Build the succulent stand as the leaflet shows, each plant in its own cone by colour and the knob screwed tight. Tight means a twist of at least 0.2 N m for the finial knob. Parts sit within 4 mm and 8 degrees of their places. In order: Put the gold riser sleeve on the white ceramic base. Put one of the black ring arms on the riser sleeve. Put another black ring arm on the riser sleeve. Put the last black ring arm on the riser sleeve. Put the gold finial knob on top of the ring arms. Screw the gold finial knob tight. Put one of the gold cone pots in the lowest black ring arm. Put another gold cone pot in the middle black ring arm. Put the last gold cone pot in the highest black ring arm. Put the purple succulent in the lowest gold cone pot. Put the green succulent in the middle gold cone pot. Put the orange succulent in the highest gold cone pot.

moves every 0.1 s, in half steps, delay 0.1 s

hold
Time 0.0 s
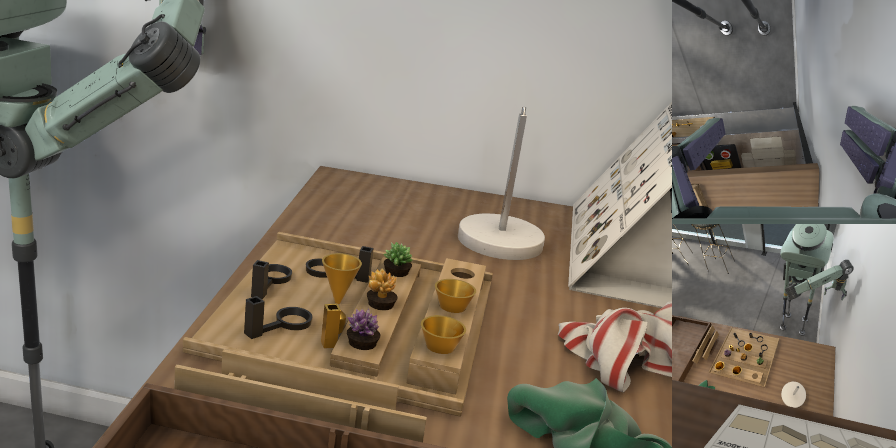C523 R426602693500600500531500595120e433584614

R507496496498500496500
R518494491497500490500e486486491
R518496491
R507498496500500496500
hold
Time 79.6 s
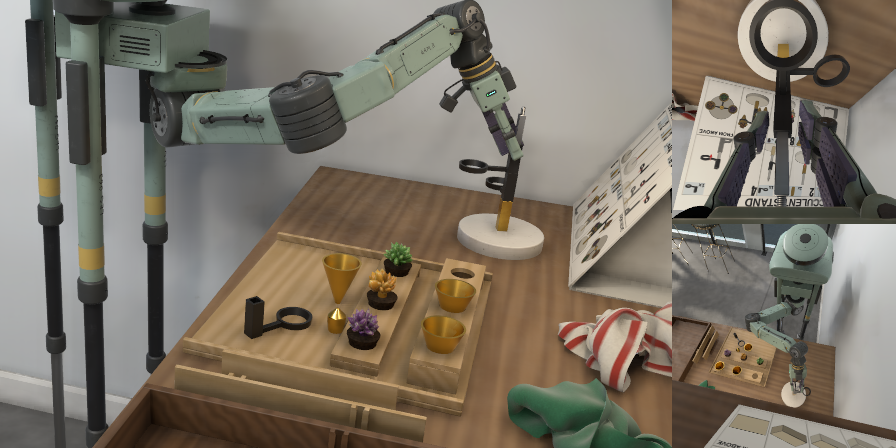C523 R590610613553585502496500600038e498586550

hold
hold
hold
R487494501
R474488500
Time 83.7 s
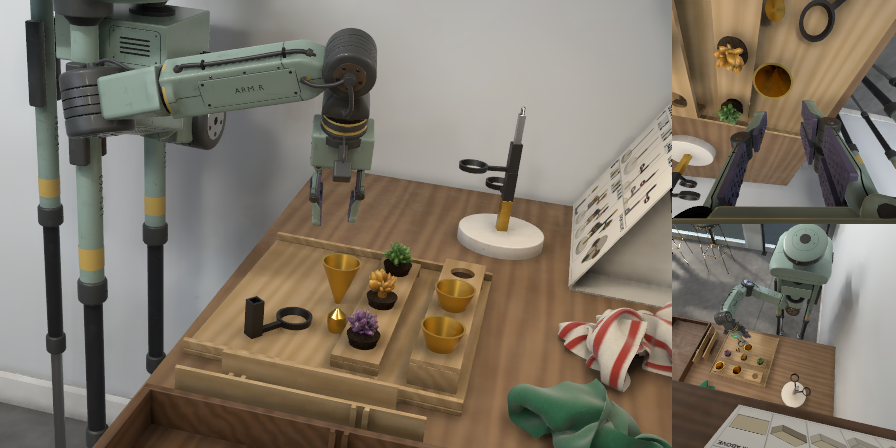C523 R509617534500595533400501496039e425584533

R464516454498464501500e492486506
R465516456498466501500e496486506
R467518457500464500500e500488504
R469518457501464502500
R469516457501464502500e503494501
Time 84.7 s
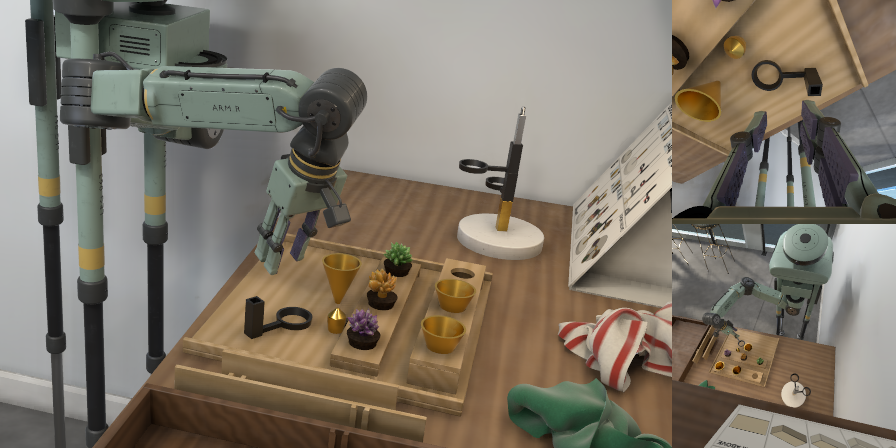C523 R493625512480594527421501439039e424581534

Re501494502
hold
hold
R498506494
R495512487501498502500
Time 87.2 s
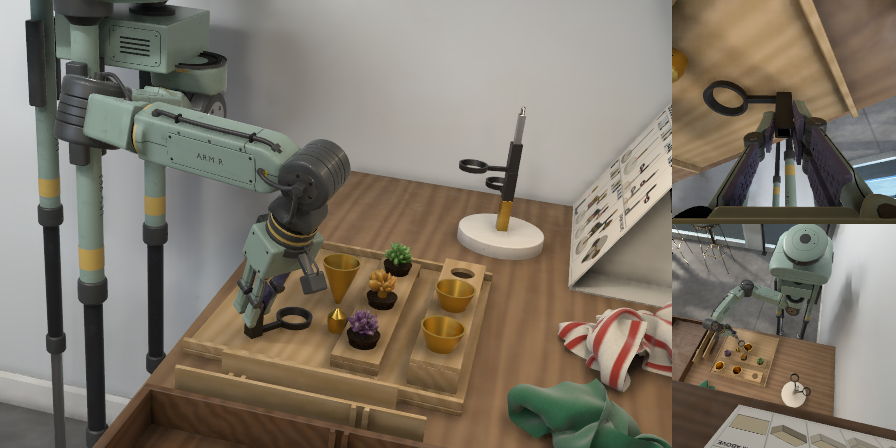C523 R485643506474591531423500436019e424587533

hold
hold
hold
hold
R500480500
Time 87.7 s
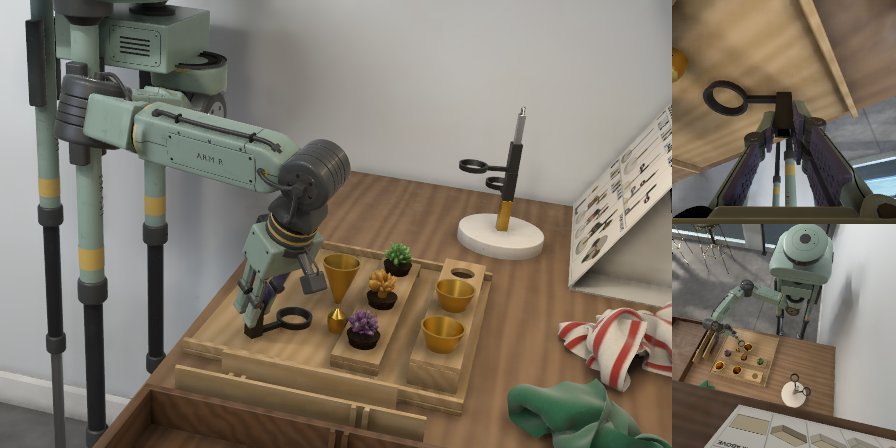C523 R485643506474591531423500436018e424587533

R500456500e502474506
R504432505500502500500
R511420511499508498500e509458511
R522424517497520497500
R534434520495532498500
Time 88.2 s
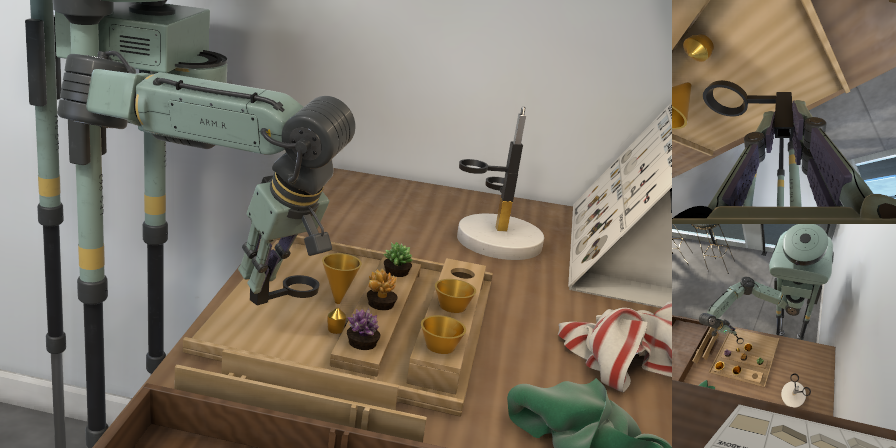C523 R487628507476592531421500439018e425581534

R540440524494536496500
R543444525494536496500e506486504
R543448532494536496500e504496500
R546458537497536497500
R549464545499538498500e508498499
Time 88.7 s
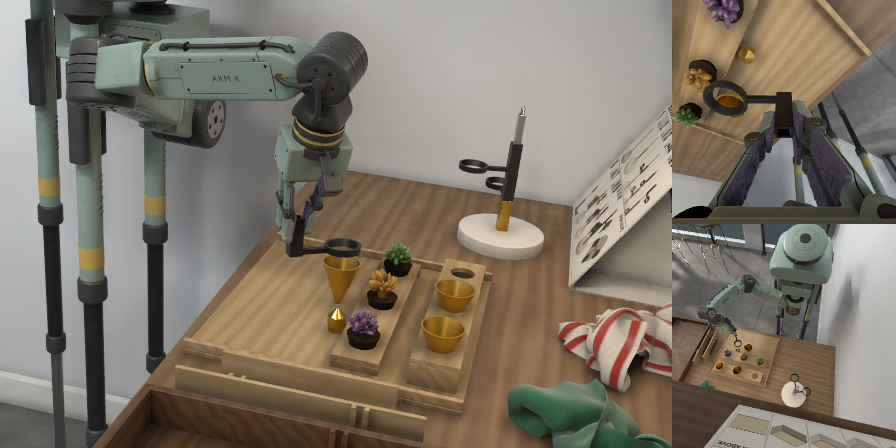C523 R498613514489594531405500468018e426575536

R549468551502538499500e509504496
R549472551502538499500e511506495
R551472555502538499500
R551474555502536499500e514506496
R549474555502536499500
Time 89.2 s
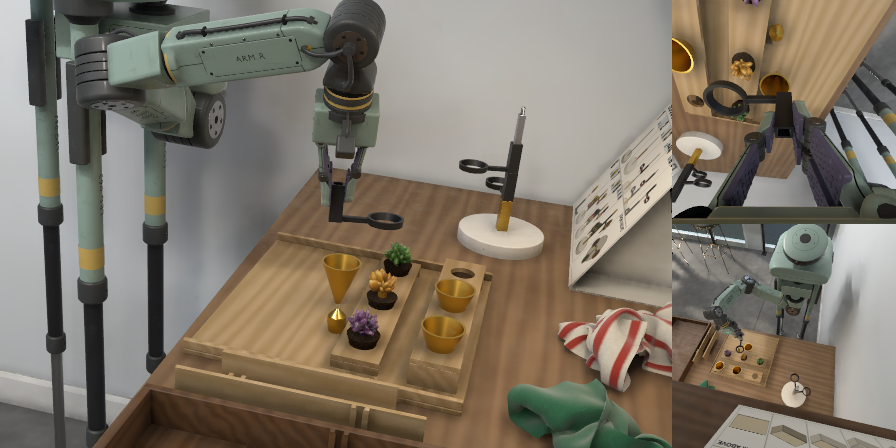C523 R511605528501594533400500503018e429574536

R550474553502538499500e514498498
R551472555502538499500e520500496
R553472554502536499500e524502496
R555470553504538498500e531502496
R556470557504538498500
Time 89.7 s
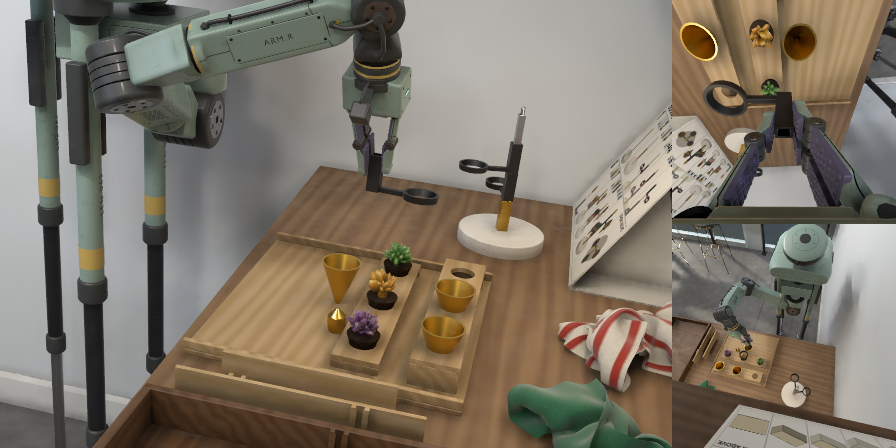C523 R525597543513594532407500537018e434574535

R556472557504536498500e529488503
R559472560503538497500e539498499
R561472557501538497500e544506497
R559474558501538497500e548498500
R558474556503536497500e549496503
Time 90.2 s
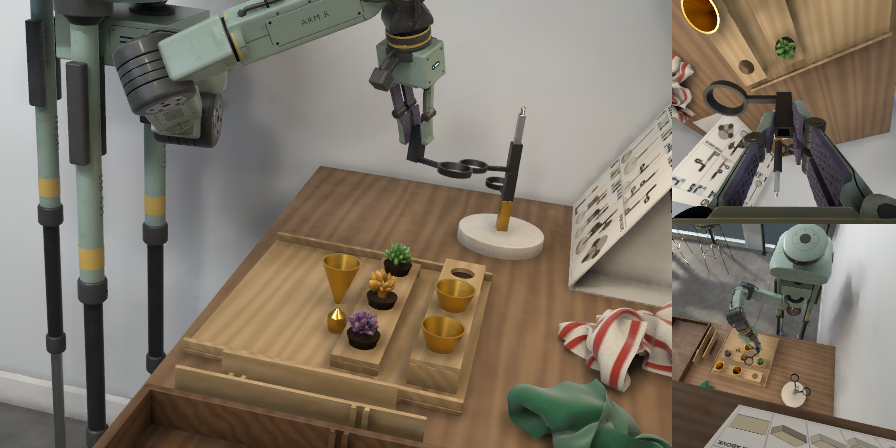C523 R541590558524593527425500566018e444573535

R559474560503536497500e556500505
R562474561503538497500e560494510
R564474560501536497500e567492515
R567474561501536497500e576494521
R569480562501534497500e582496525
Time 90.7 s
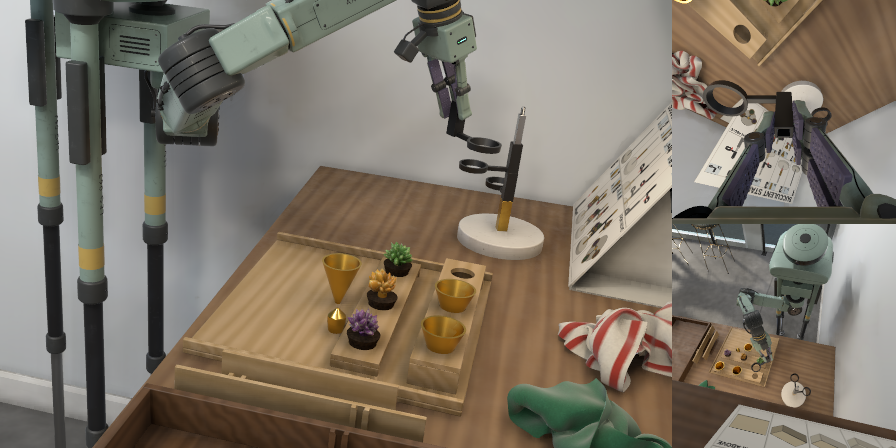C523 R558583574534592519451500587018e460571538

R569486562501530497500e584498530
R572484563501530497500e581490538
R574482569501530497500e587490548
R575482571499530498500
R572486570499530498500e584494562
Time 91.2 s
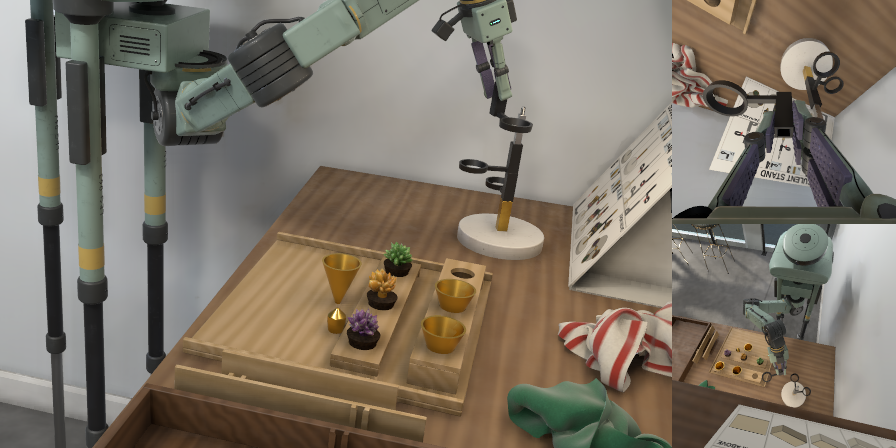C523 R577578592538592509478499598018e483569548

R564492571500526496500
R555500575500520496500
R534502566499512498500
R515504552
R504506526e515508511
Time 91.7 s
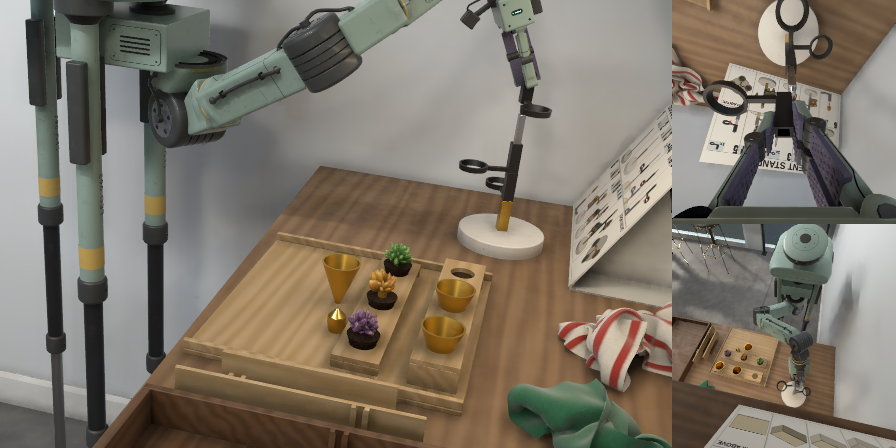C523 R591577611541591502497500600018e501566564

hold
hold
hold
R500502500
R501506497
R500510496
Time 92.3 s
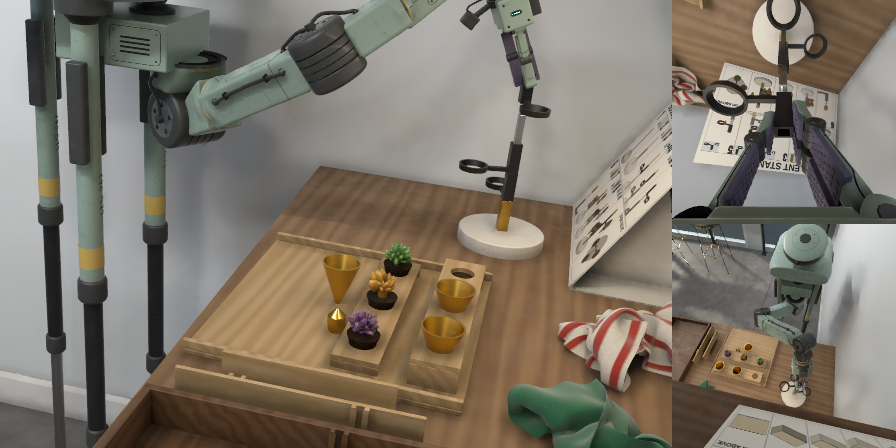C523 R591578613541591502496500600018e503567565

R499512498
R499512498498500501500
R499514498
R500512500
R500508500
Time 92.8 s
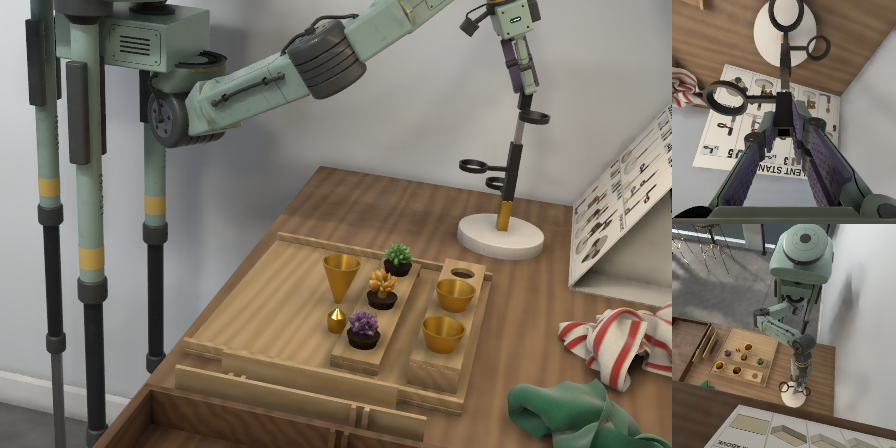C523 R591581612541591501496500600018e503569564

hold
hold
hold
R500502500
R500504500
R500506500
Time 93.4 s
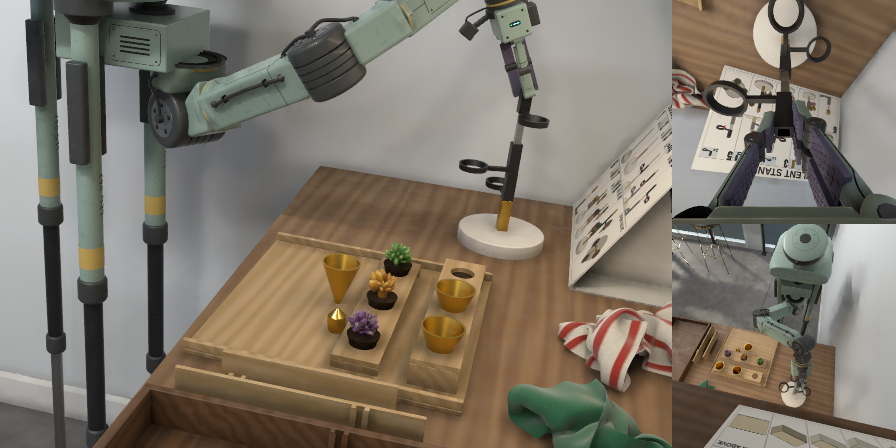C523 R591582612540591501496500600018e503569564

R500506500
R500506500
R499508498
R499508498500500500500
R499506498
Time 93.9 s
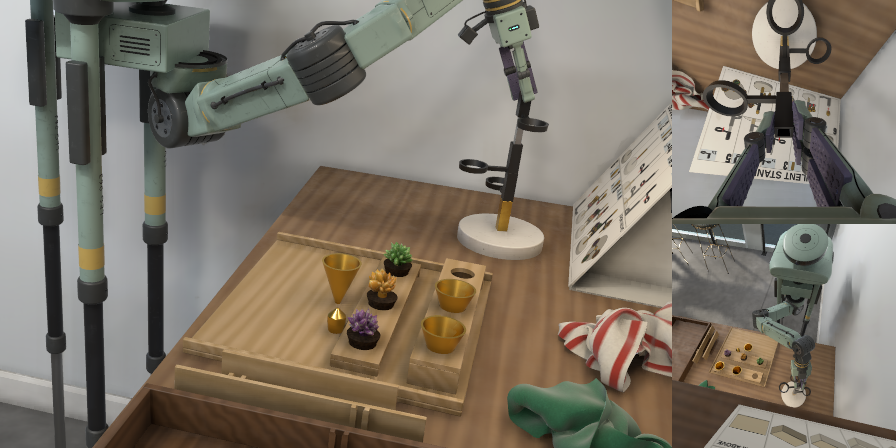C523 R591584612541591501496500600018e503570563

hold
hold
hold
R499506498
R499510498
R501516497
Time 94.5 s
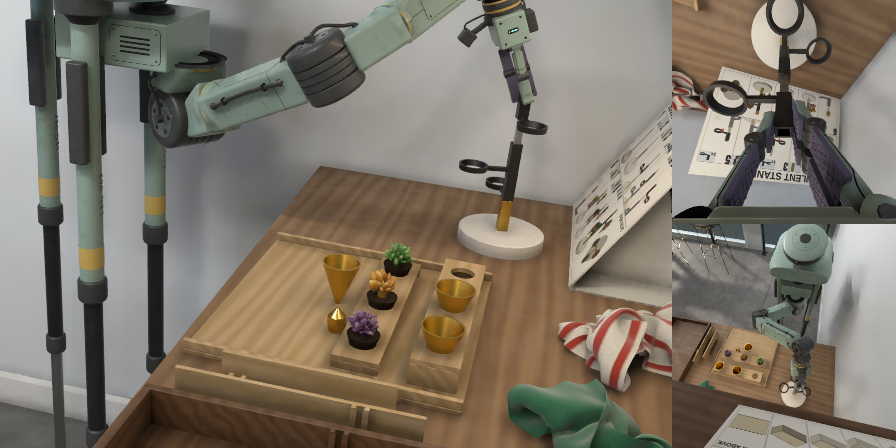C523 R591585612541591502496500600018e503571562

R501520497
R501522497
R499524498
R499524498
R500524500e496506491
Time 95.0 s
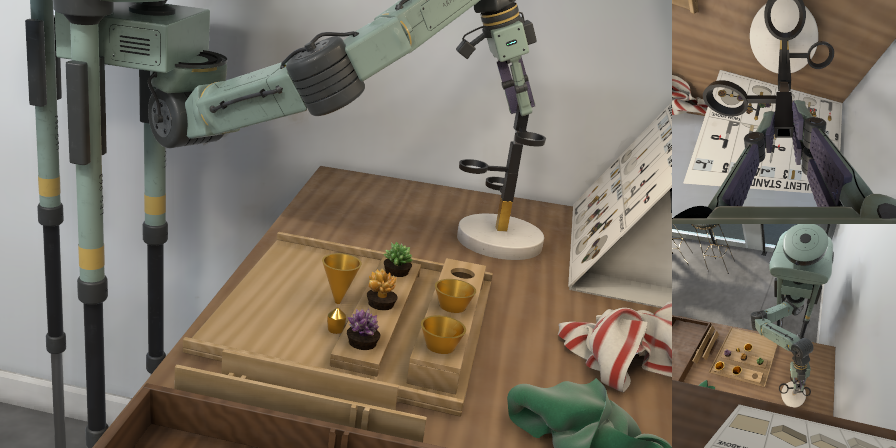C523 R591591612541591502496500600018e503574560

R500524500
R499524498
R499520498
R500512500
R500506500
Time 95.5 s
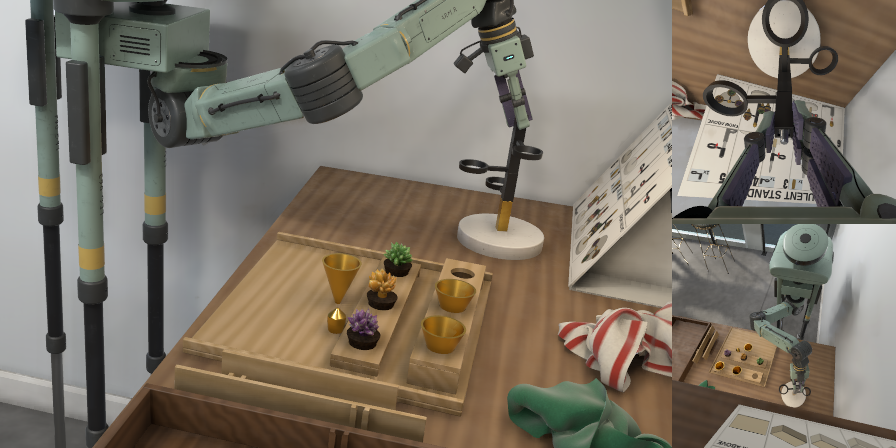C523 R591596612541591502496500600018e502577558

hold
hold
R500506500
R499508498
hold
hold
R500510500500500500520
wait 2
R500500500
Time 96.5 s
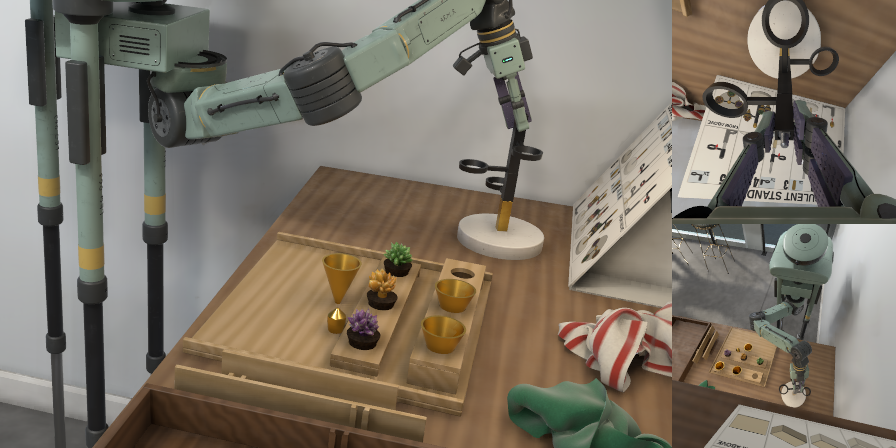C523 R591597612541591502497500600023e502578558

hold
hold
hold
hold
R489494500
R476486499
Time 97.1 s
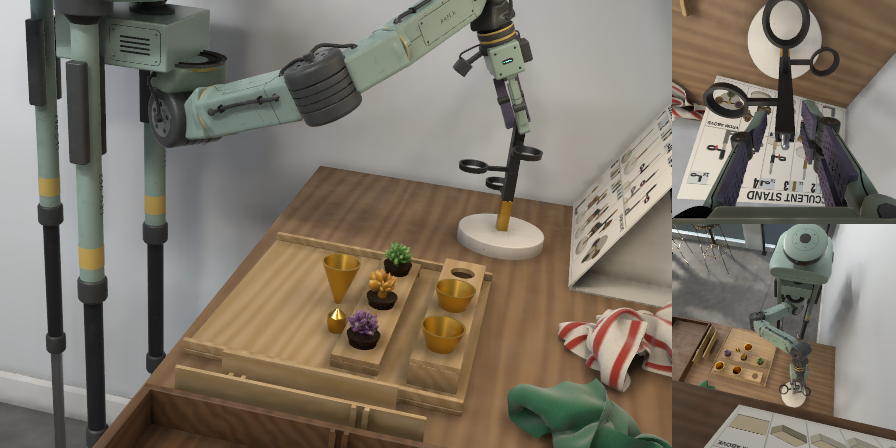C523 R591597612541591502497500600038e502578558

R461478499
R452474500e475482487
R459478500
R470482500
R485492500
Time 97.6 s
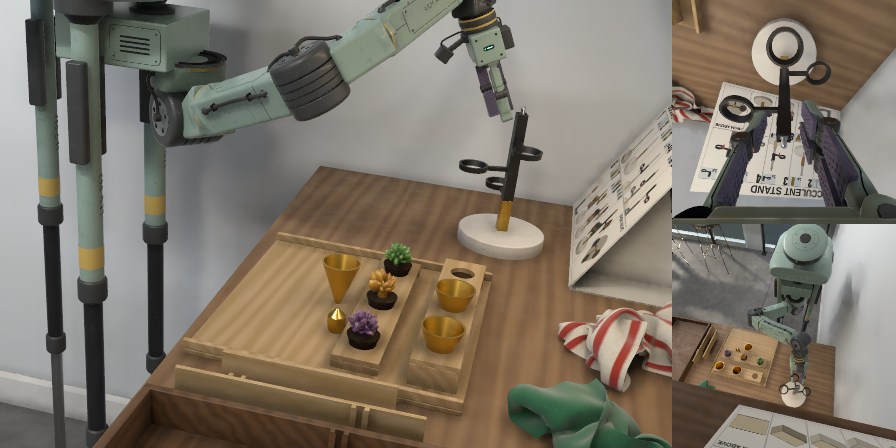C523 R581592612541591501497500600038e497575554

R494498500
hold
R500500500
R498500496
R489502483499500503500
